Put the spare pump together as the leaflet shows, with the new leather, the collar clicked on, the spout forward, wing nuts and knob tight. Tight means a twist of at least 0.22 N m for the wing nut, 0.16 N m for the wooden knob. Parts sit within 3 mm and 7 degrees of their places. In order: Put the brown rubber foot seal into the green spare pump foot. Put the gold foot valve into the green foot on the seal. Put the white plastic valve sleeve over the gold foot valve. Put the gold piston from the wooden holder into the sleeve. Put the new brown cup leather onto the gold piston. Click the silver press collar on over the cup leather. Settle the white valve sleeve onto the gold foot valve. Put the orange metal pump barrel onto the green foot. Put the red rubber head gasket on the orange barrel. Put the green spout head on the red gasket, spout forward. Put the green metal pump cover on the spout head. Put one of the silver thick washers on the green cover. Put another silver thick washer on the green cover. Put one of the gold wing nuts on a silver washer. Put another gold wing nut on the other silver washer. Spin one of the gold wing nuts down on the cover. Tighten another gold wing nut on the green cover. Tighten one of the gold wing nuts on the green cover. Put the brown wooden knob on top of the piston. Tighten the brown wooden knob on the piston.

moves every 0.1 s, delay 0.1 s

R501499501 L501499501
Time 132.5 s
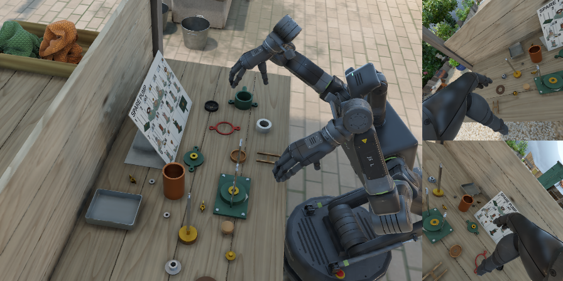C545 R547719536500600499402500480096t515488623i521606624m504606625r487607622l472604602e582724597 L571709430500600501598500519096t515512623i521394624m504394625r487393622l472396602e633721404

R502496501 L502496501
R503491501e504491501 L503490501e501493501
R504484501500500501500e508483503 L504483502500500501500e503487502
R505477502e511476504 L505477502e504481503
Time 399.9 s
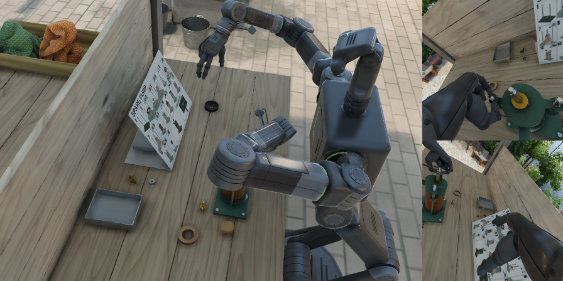C545 R514725561495600493436491424096t515488623i524603625m507606625r490540566l479539560e597708605 L537757467496599514593499535008t518470607i519439608m506456566r490458559l478459553e523683408

Lr500499498
Lm500499498
hold
L499500499
Lt500498499i500503499
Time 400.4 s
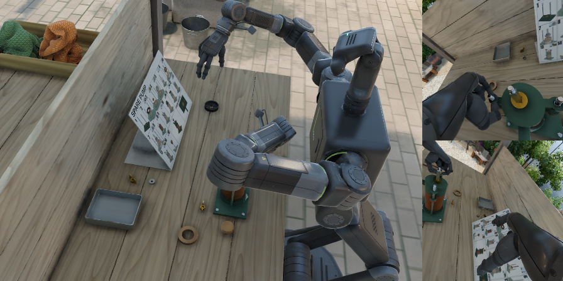C545 R514725561495600493436491424096t515488623i524603625m507606625r490540566l479539560e597708605 L537758467496599514593499535008t518469607i519439608m506455563r490457557l478459552e523683408

Lt501500500i500501500m500501501
Lt500501500i500499500
Lt500502500i500498500
Lt500503501i500498500
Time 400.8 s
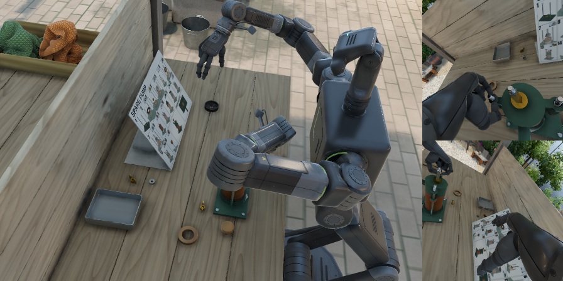C545 R514725561495600493436491424096t515488623i524603625m507606625r490540566l479539560e597708605 L536758467496599514593499535009t519471607i518438608m506456564r490457557l478459552e523683408

Lt500503501i500497500
Lt499507501i499494500m500500503r500501502l500500502
Lt498507501m500500506r500502506l501502505
Lt499503499m500501507r500501504l500501504
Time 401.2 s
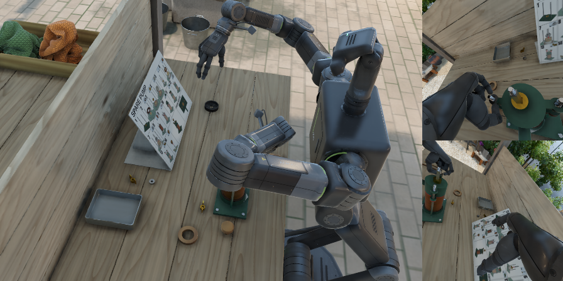C545 R514725561495600493436491424096t515488623i524603625m507606625r490540566l479539560e597708605 L536758467496599514593499536017t518476607i518433608m506456566r490458558l478459553e523683408

Lt499499499m500500506l500500503
L501496499m500500504r500500502l500500502
L501491498t500498500
L500486498r500500502
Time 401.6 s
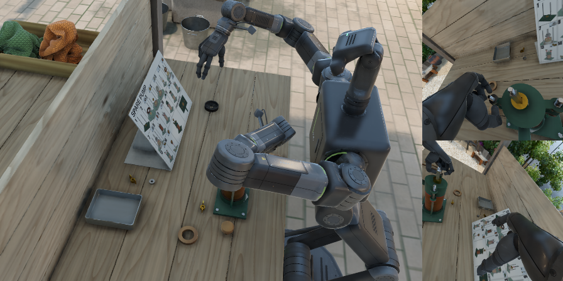C545 R514725561495600493436491424096t515488623i524603625m507606625r490540566l479539560e597708605 L536757467496599514593499536018t517477607i517431608m506456573r490459562l478460557e523683408

L500483499r500500502l501500501
L500480499e506486495
L501478499e507483494
L501481499r500501501l500501501
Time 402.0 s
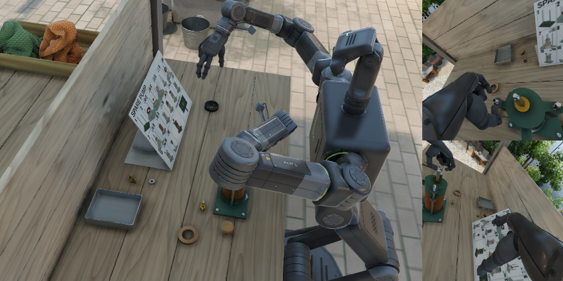C545 R514725561495600493436491424096t515488623i524603625m507606625r490540566l479539560e597708605 L536750467496599514593499536017t517476607i517431608m506456574r490459565l479460558e525679405

hold
Lr500501501
hold
hold
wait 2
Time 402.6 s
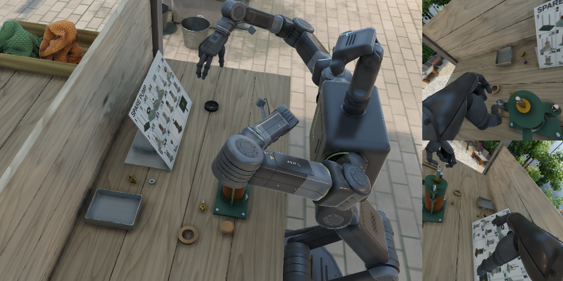C545 R514725561495600493436491424096t515488623i524603625m507606625r490540566l479539560e597708605 L536747467496599514593499535017t517475607i517431608m506456574r490460566l478461559e526675404

hold
hold
L500500499
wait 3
L491494500500503499500t500502500i500498500
L480490502500507499500
L467490506500511497500
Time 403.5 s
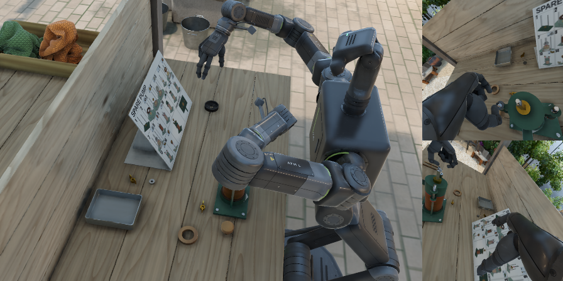C545 R514725562495600493436491424096t515488623i524603625m507606625r490540566l479539560e597708605 L534746468498599514594498533019t517476607i517430608m506456574r490460566l478461559e526676403

L458496511500513495500
L453505515499514492500
L453514518498514492500e494518496
L454521519498513492500e492519506
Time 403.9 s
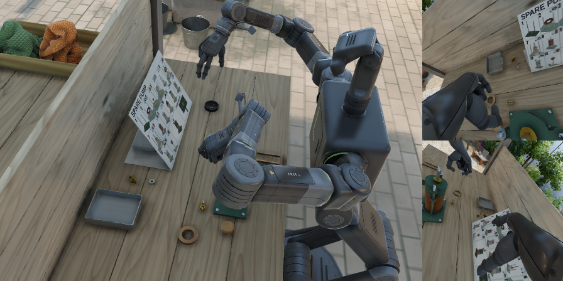C545 R514725561495600493436491424096t515488623i524603625m507606625r490540566l479539560e597708605 L515747473510599511598488513020t517477607i517429608m506456574r490460566l478461559e526682394

L457525520498513493500e491520511
L460530519499513495500e490524516
L463532518499512497500e491523517
L464532518500511499500
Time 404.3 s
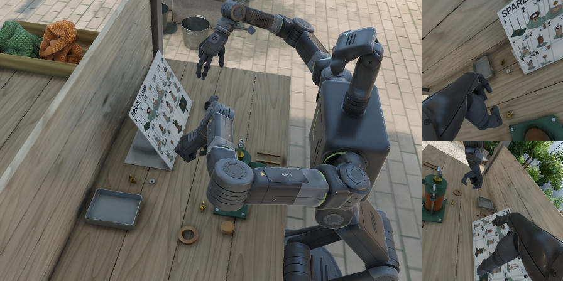C545 R514725561495600493436491424096t515488623i524603625m507606625r490540566l479539560e598708605 L498758481520598505598480496020t517477607i517429608m506456574r490460566l478461559e522690399

L466533519501510501500
L467532519503509504500
L467535518504509506500
L468536516505509507500
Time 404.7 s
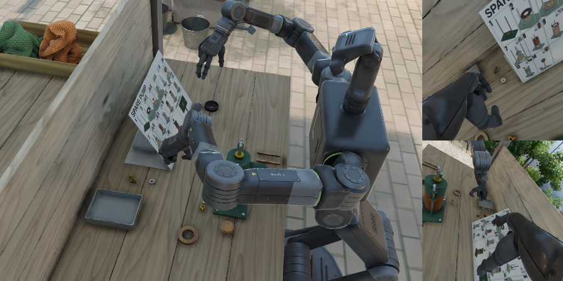C545 R514725561495600493436491424096t515488623i524603625m507606625r490540566l479539560e597708605 L486770488519598505597482484020t517477607i517429608m506456574r490460566l478461559e520698405

L468536514506509508500e498526513
L467535512507510508500
L466534511507510508500
L467533508506511506500
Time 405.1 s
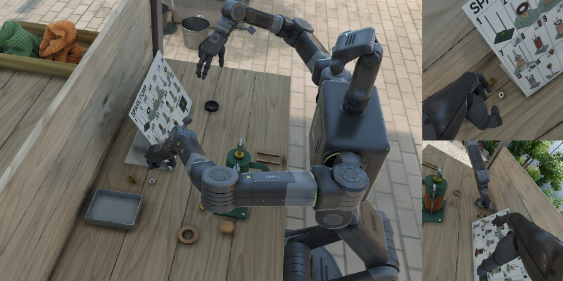C545 R514725561495600493436491424096t515488623i524603625m507606625r490540566l479539560e597708605 L470786494509599511595494468020t517477607i517429608m506456574r490460566l478461559e519712411

L472531506505510505500
L485528503503507503500
L499524501e502515508
L504515500
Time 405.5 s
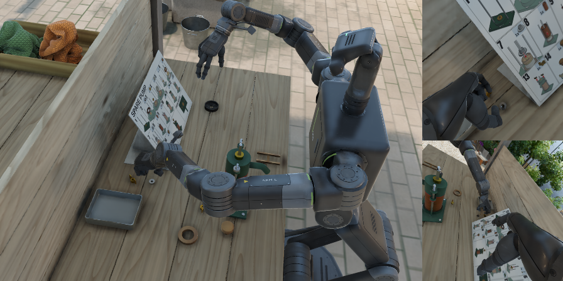C545 R514726561495600493436491424096t515488623i524603625m507606625r490540566l479539560e597708605 L462797495507599513591499459020t517477607i517429608m506456574r490460566l478461559e520721415

L503505499
hold
hold
hold
L500508499501500500500
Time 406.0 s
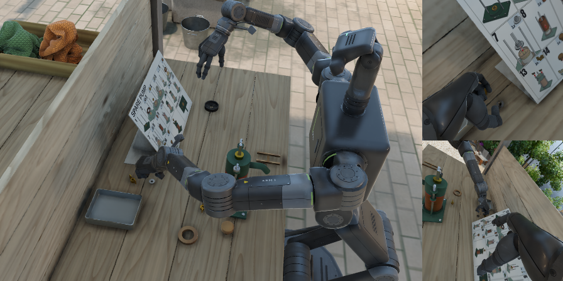C545 R514725561495600493436491424096t515488623i524603625m507606625r490540566l479539560e597708605 L463800495507599514591500459020t517477607i517429608m506456574r490460566l478461559e520722415

L500517499
L501524499
L501523500
L501521499
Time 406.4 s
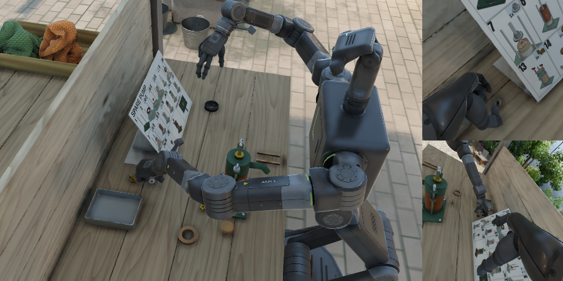C545 R514725561495600493436491424096t515488623i524603625m507606625r490540566l479539560e597708605 L462807495507599515591500459020t517477607i517429608m506456574r490460566l478461559e521728418

L500516499
L501508499
L501502499
Li499500500
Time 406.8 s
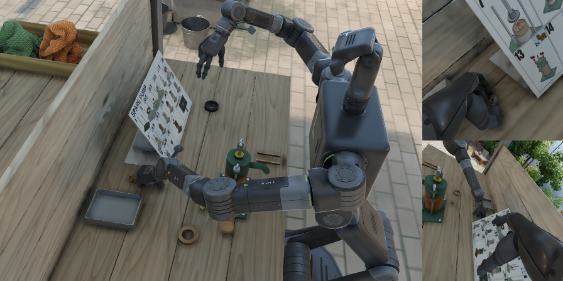C545 R514725561495600493436491424096t515488623i524603625m507606625r490540566l479539560e597708605 L462812495507599515591500459020t517477607i517429608m506456574r490460566l478461559e522731419

hold
hold
Lt500495500i500505500
Li501505500
Li501505500
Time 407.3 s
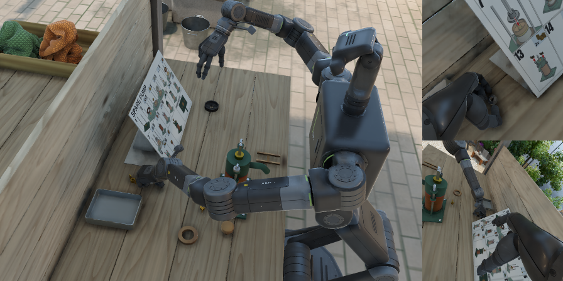C545 R514725561495600493436491424096t515488623i524603625m507606625r490540566l479539560e597708605 L462813495507599515591500459015t517474606i517433608m506456574r490460566l478461559e522731419

Li500505500
Li500505500
Lt500498500i500505500
Lt501497500i501505500
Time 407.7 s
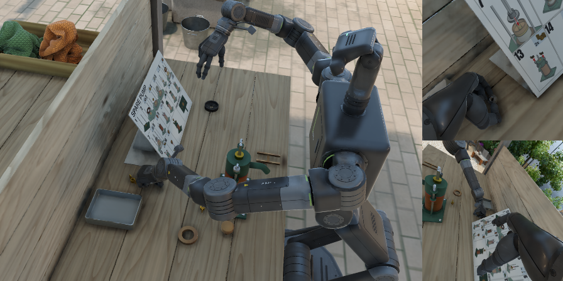C545 R514725561495600493436491424096t515488623i524603625m507606625r490540566l479539560e597708605 L462813495507599515591500459010t517472606i518438608m506456574r490460566l478461559e522731419

Lt501496500i501505500
Lt500499499i500501499
L501499499t500497498i500503497m500500498r500499498l500500498
L501493498t500496498i501504497m500500497r500500497l501500497
L500485498t500496499i501505498m500500497r500500497e497488497
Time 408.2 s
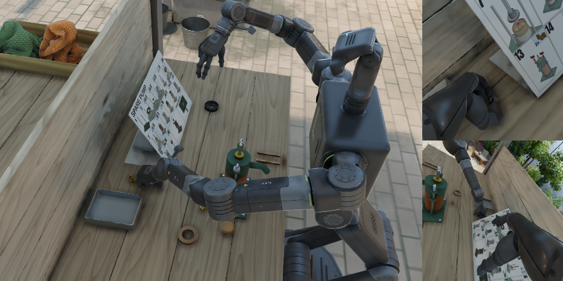C545 R514725561495600493436491424096t515488623i524603625m507606625r490540566l479539560e597708605 L463813495507599515591500459008t518470606i518439607m506456573r490460565l478461558e522731419

L500477498500502500500m500500497r500500497l501499497
L502475499500505500500m500500497r500500497
L505477499500510500500
L507481499500515499500m500500497r500500497l500500498
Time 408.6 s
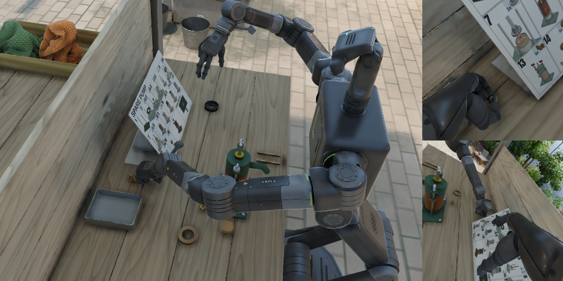C545 R514725561495600493436491424096t515488623i524603625m507606625r490540566l479539560e598708605 L463804495507599514589500455007t518469606i518438608m506456569r490460561l479460555e521725415

L509483499500519499500
L509484499500520500500m500500497r500499497l500500498
L511482500501520500500
L512482500501519500500m500500497l500499498
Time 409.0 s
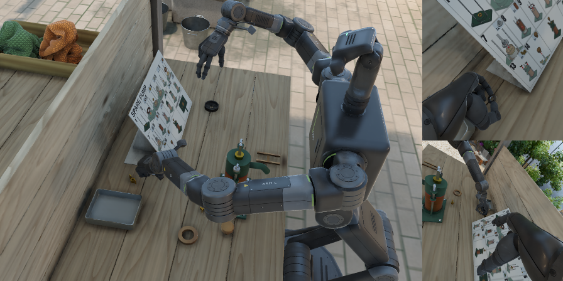C545 R514725561495600493436491424096t515488623i524603625m507606625r490540566l479539560e598708605 L466799495511599512577499436007t518469607i518438608m506456566r491460558l479460553e520723412

L513480500500520500500m500499498r499499499e500498493
L514480500500520500500e499497496
L515478499500520500500
L517478498500520500500r500499499l500499500
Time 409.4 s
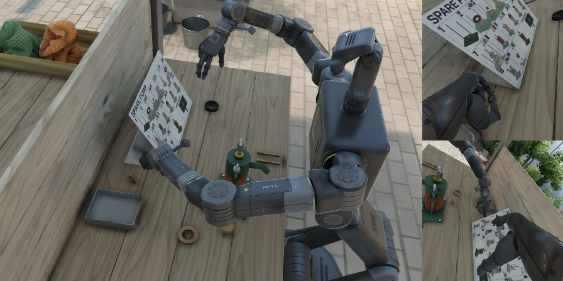C545 R514726561495600493436491424096t515488623i524603625m507606625r490540566l479539560e597708605 L471791495513599509557500418008t518469607i518438608m506455563r490458557l478459551e520723409

L519477499500520500500
L519478500500520500500
L520477500500520499500
L522477499500520499500
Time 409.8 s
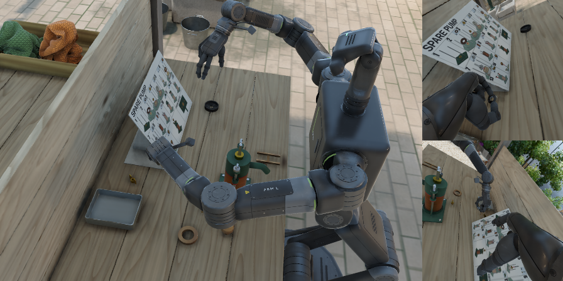C545 R514725561495600493436491424096t515488623i524603625m507606625r490540566l479539560e597708605 L479782495515599504528500404008t518469607i518438608m506455563r490458556l478458551e520721407

L523476499500519500500
L523475498500519500500e499490500
L525474499500520499500e498487503
L526474499500520499500e498489504
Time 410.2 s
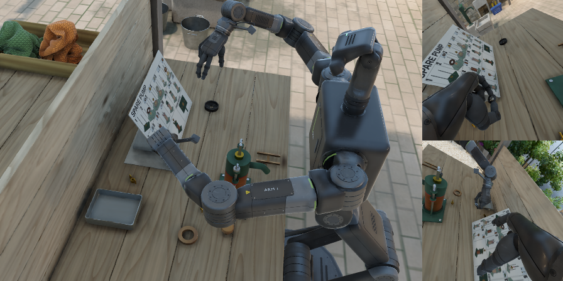C545 R514725561495600493436491424096t515488623i524603625m507606625r490540566l479539560e597708605 L486773494516599500504500400008t518469607i518438608m506455563r490458556l478458551e520719406

L528475500500519499500
L528475500500519500500
L529474501500519500500
L531474501500520500500
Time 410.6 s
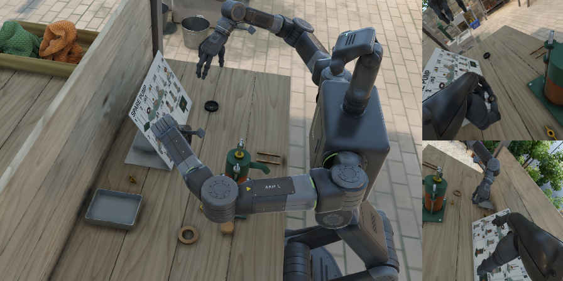C545 R514725561495600493436491424096t515488623i524603625m507606625r490540566l479539560e597708605 L498762495515599496474500404008t518469607i518438608m506455563r490458556l478458551e519714407

L532475501500520499500
L533475501500520499500e499488509
L533476500500519499500e499487509
L534476500500519500500
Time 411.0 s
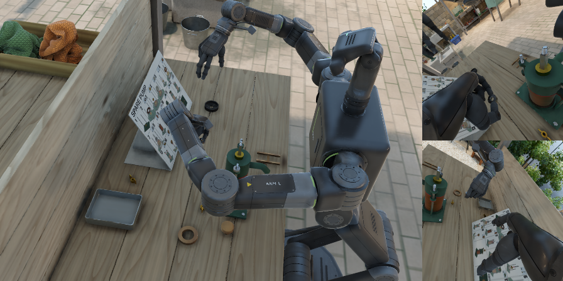C545 R514725561495600493436491424096t515488623i524603625m507606625r490540566l479539560e597708605 L511752495514599492448500415008t518469607i518438608m506455563r490458556l478458551e519709410

L535479501500519500500
L535481501500520500500
L535484501500520500500
L534486500499519499500e501493514
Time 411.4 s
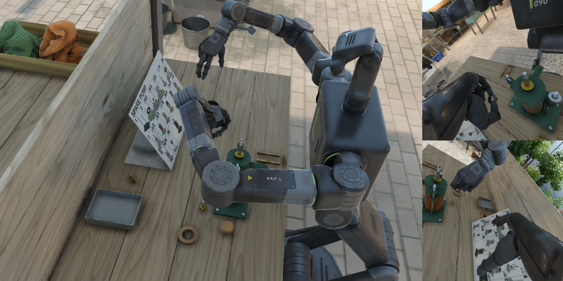C545 R514725561495600493436491424096t515488623i524603625m507606625r490540566l479539560e597708605 L524744496510599488427500432008t518469607i518438608m506455563r490458556l478458551e519707415

L533490499499519499500e501494514
L532494498500519500500
L528502498500517500500
L522510498500515500500
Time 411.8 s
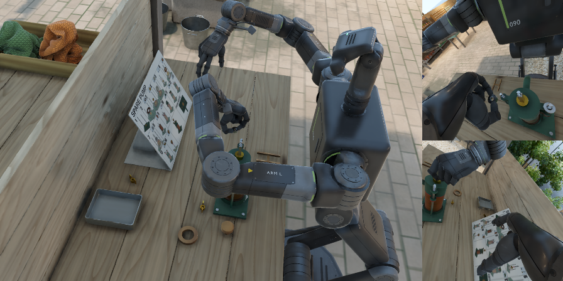C545 R514726561495600493436491424096t515488623i524603625m507606625r490540566l479539560e597708605 L537741496507599486411500454008t518469607i518438608m506455563r490458556l478458551e519706420

L511518498500509499500
L502521499500504499500
L498515499
hold
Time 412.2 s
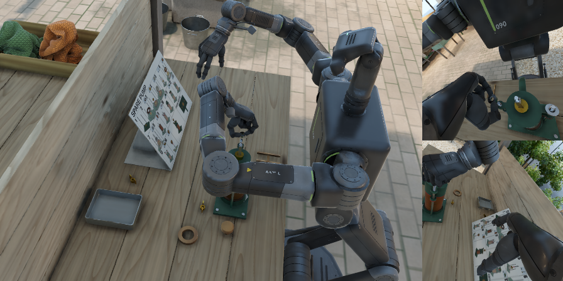C545 R514725561495600493436491424096t515488623i524603625m507606625r490540566l479539560e597708605 L541747496506599485407500464008t518469607i518438608m506455563r490458556l478458551e519710422

hold
hold
hold
L502500498500500501500
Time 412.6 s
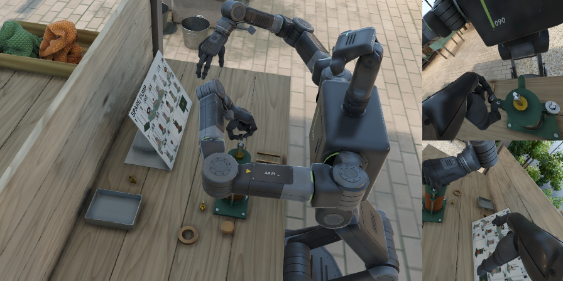C545 R514725561495600493436491424096t515488623i524603625m507606625r490540566l479539560e597708605 L541749496506599485407500465008t518469607i518438608m506455563r490458556l478458551e519711422

L502501498500500502500
L502501498501500502500
L502502499501500502500
L503503499501500502500
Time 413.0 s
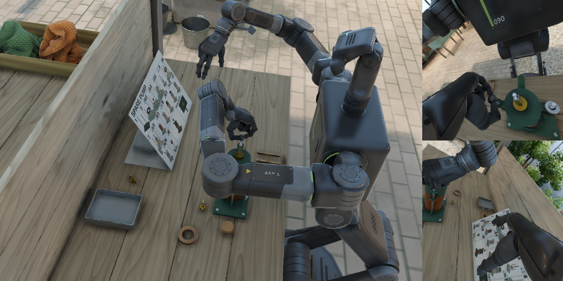C545 R514725561495600493436491424096t515488623i524603625m507606625r490540566l479539560e597708605 L541750496504599485407498464008t518469607i518438608m506455563r490458556l478458551e519711422

L503504499500500502500e500497500
L502504498
L501504498
L501506498t498498498
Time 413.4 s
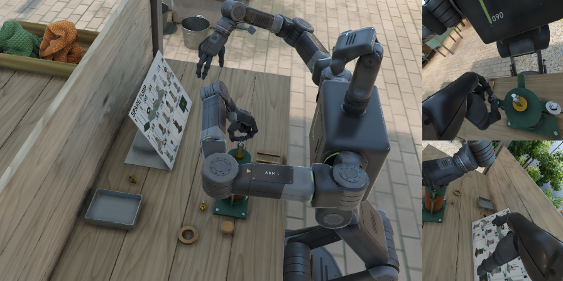C545 R514725561495600493436491424096t515488623i524603625m507606625r490540566l479539560e597708605 L541751496502599485407496464008t518469606i518438608m506455563r490458556l478458551e519710421

L501506499
L501506499
L502505499
L501506499t500499499i501505498
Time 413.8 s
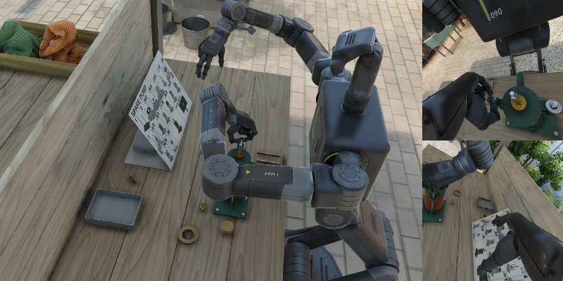C545 R514726561495600493436491424096t515488623i524603625m507606625r490540566l479539560e597708605 L541754496502599485407497464008t516469606i518438608m506455563r490458556l478458551e519711421

L501506499t500500499i500504498m500500502r500500502l501501502
L501507499m500501503r500501503
L501506499m500501503l501501503
Lm500501503r500501502
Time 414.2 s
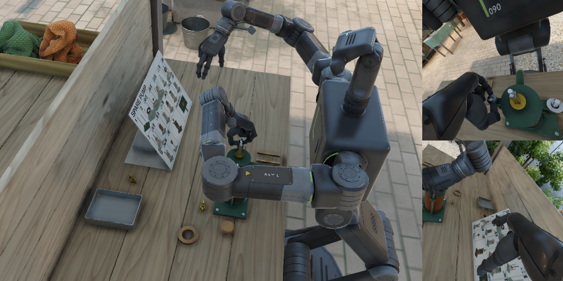C545 R514725561495600493436491424096t515488623i524603625m507606625r490540566l479539560e597708605 L541757496502599485407497465008t516470606i518439608m506456565r490458559l479459553e519714421

L501500499
hold
hold
Li500502500
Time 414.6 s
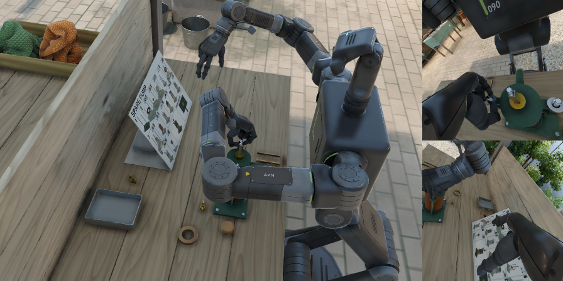C545 R514725561495600493436491424096t515488623i524603625m507606625r490540566l479539560e597708605 L541758496502599485407497464008t516470606i518439608m506457568r490459560l479460554e519714421

Lt500499500i500501500
Lt500501500i500499500
Lt500502500i500498499
Lt500503500i500497500
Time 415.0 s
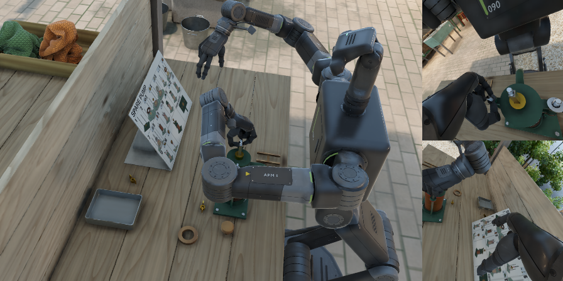C545 R514725561495600493436491424096t515488623i524603625m507606625r490540566l479539560e597708605 L541758496502599485407497464009t516471606i518438608m506456568r490459560l479460554e519714421

Lt500503500i500497500
Lt500505500i499494500m500500502r500500502l500500502
Lt500502500m500500504
Lm500500505r500500502
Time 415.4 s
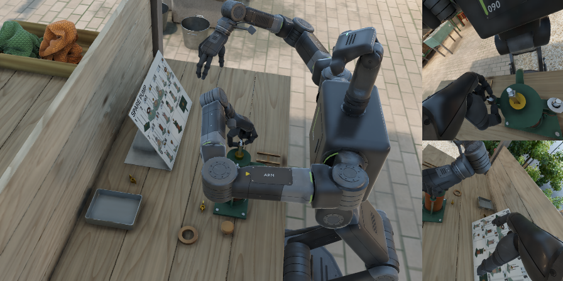C545 R514725561495600493436491424096t515488623i524603625m507606625r490540566l479539560e597708605 L541758496502599485407497465016t516476606i517433608m506457569r490459561l479460555e519714421

Lm500500504r500500502l500500502
L501497499r500500502
L501491499r500500502l500500502
L501486499m500500501r500500502
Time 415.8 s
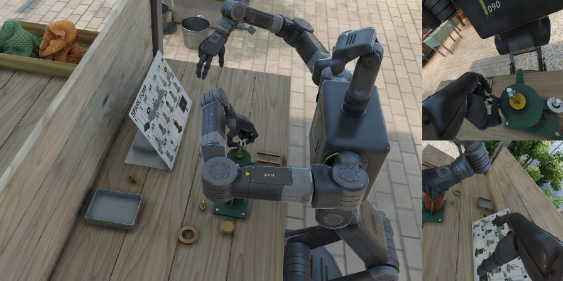C545 R514725561495600493436491424096t515488623i524603625m507606625r490540566l479539560e597708605 L541757496502599485407497464017t517476606i517431608m506457573r490459563l478460557e519714421

L501483499l500501501
L501480499r500501501
L501477499r500501501e500485501
L501481498l501500501
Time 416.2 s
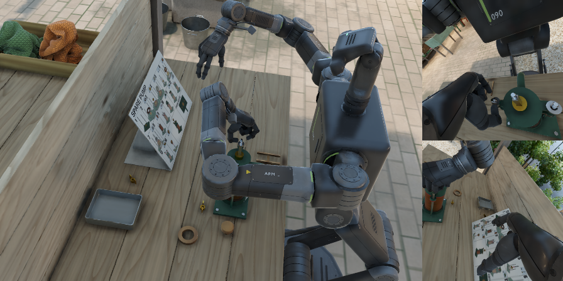C545 R514725561495600493436491424096t515488623i524603625m507606625r490540566l479539560e597708605 L541750496502599485407497465017t517475606i517431608m506457574r490460565l478461559e519709422

Ll501500501
L501497498
hold
hold
L492492495502501500500
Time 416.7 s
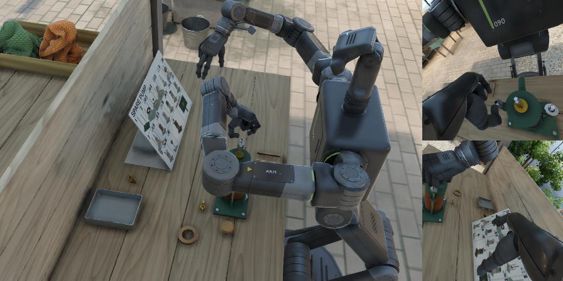C545 R514725561495600493436491424096t515488623i524603625m507606625r490540566l479539560e597708605 L541746496502599485407497464017t517475606i517431608m506457574r490460566l479461560e519707421

L481485490504502500500
L467485483506502500500
L458492477506503499500
L454503474504505500500e500503484
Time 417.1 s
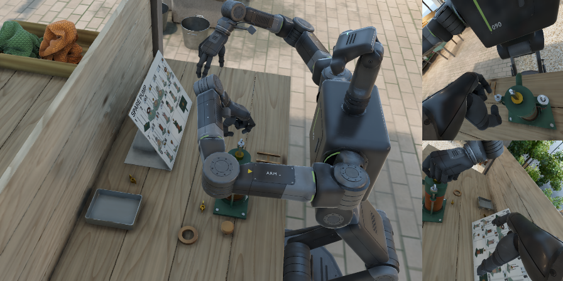C545 R514725561495600493436491424096t515488623i524603625m507606625r490540566l479539560e597708605 L532742491502600491406499467017t516475606i517431608m506457574r490460566l479461560e519707416

L455514473503507501500e500505488
L460526474502507501500e500510491
L467535475502507501500
L476543475502506501500
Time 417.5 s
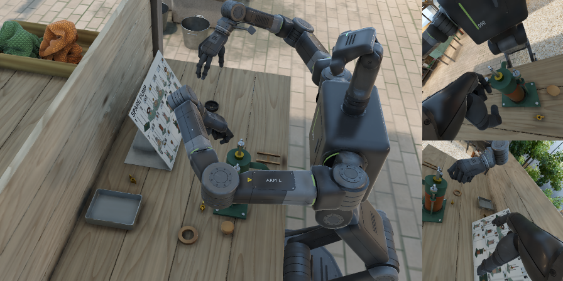C545 R514726561495600493436491424096t515488623i524603625m507606625r490540566l479539560e597708605 L514749481502600495403501475017t517475606i517431608m506457574r490460566l479461560e519711411

L483548475501505501500
L490551477501504501500
L494552481501503501500e504522490
L500551484501503501500e505521491
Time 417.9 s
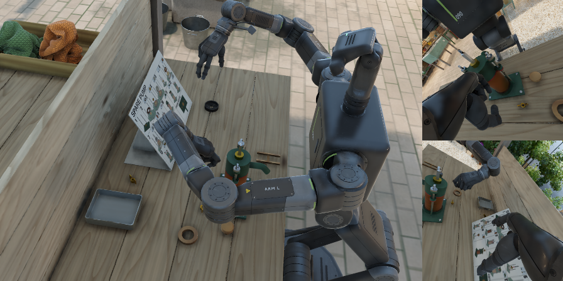C545 R514725561495600493436491424096t515488623i524603625m507606625r490540566l479539560e597708605 L507770472501600498402500482017t517475606i517431608m506457574r490460566l479461560e521722406

L504551487e506523492
L509549489501501500500e507524493
L510543491501501500500
L506535495
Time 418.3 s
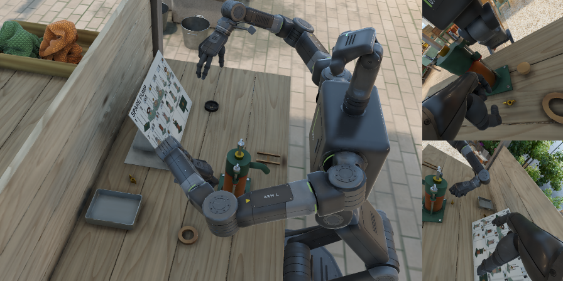C545 R514726561495600493436491424096t515488623i524603625m507606625r490540566l479539560e597708605 L509788468500600498401500484017t517475606i517431608m506457574r490460566l479461560e522729404

L502526499
L500514501
hold
hold
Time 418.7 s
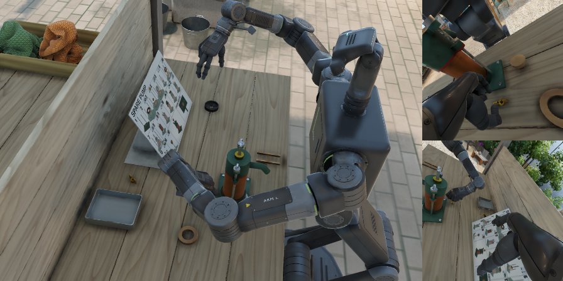C545 R514725561495600493436491424096t515488623i524603625m507606625r490540566l479539560e597708605 L510800467500600499401500485017t517475606i517431608m506457574r490460566l479461560e524735404

hold
hold
L501507499
L501516500
L502522500
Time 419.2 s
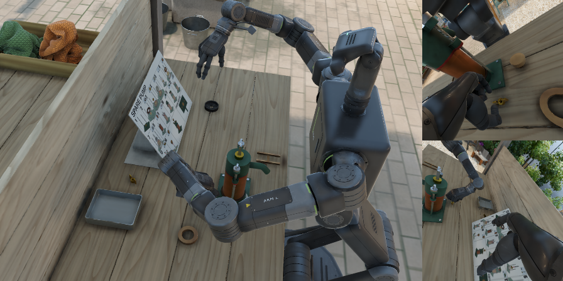C545 R514725561495600493436491424096t515488623i524603625m507606625r490540566l479539560e597708605 L510802467500600499401500484017t517475606i517431608m506457574r490460566l479461560e524735405

L501522499
L501519498
L500515499500499501500
L501508499
